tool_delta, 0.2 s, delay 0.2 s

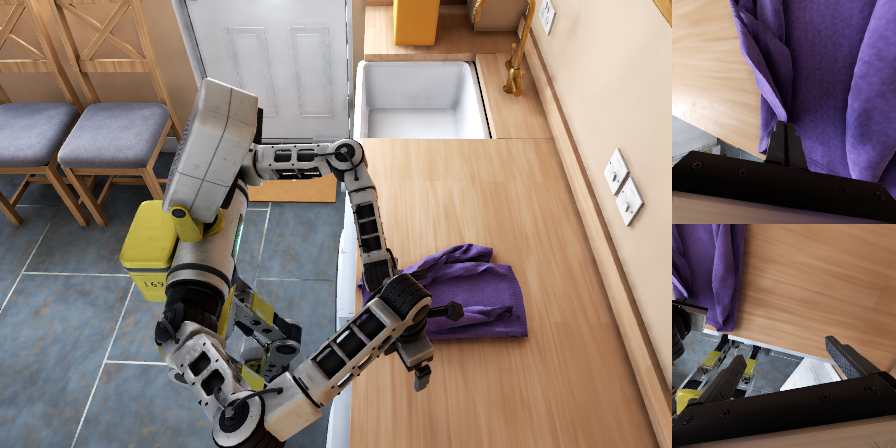R 87 846 384, 5 100 2, 42 0 -91, 110. L 90 1053 673, 18 87 47, -14 49 -86, 2. Base. Camera 1998, -3 77 64, 100 4 0

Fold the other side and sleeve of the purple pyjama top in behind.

L500502501501501501503 B500500500
